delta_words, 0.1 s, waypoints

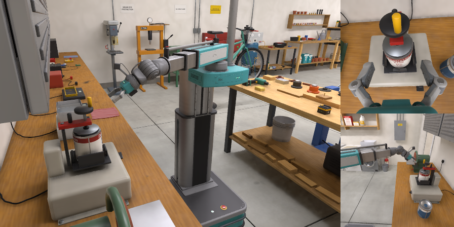R -241 313 954, -77 53 -35, -41 0 91, 70. Camera 699, 0 37 93, 100 0 0

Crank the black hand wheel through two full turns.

R right 10 up 1 away 5 tipaway 0
